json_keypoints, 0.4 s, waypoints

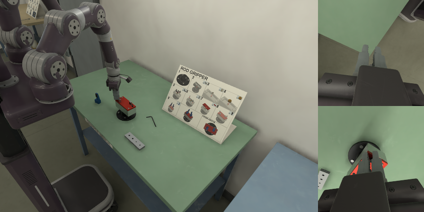R 404 -22 907, 0 0 -100, 70 72 0, 9. L 310 341 1080, 0 -1 -100, -93 -36 1, 13. Base. Camera -69 -892 1602, 54 57 -62, 74 -67 3
{"right": {"points": [404.0, -22.0, 1027.5, 393.9, -32.6, 907.5, 413.8, -12.0, 907.5]}, "left": {"points": [309.7, 342.3, 1199.7, 293.9, 335.1, 1079.8, 325.1, 347.0, 1079.6]}, "base": [0.0, 0.0, 0.000]}

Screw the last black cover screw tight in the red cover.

{"right": {"points": [412.1, -19.5, 1027.6, 401.6, -18.2, 907.6, 421.3, -21.2, 907.5]}, "left": {"points": [309.8, 341.9, 1199.7, 293.9, 334.7, 1079.8, 325.2, 346.7, 1079.6]}}
